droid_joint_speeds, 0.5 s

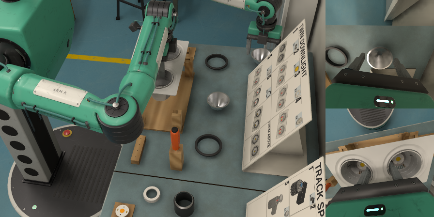R joints 90 16 -82 105 92 -98 -91, 490 22 955, -1 0 -100, 0 100 0, 55. L joints 82 20 -78 42 -102 90 -79, 807 252 852, 0 0 -100, 98 -17 0, 87. Torso joints 553. Base. Camera 738 -957 1868, -18 65 -74, 98 19 -6

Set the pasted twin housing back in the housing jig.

[-0.16, 0.00, -0.11, 0.01, -0.19, 0.11, -0.01, 0.59, -0.03, -0.01, 0.00, -0.02, -0.01, -0.03, -0.01, 0.21, 0.021, 0.000, 0.000, 0.000]
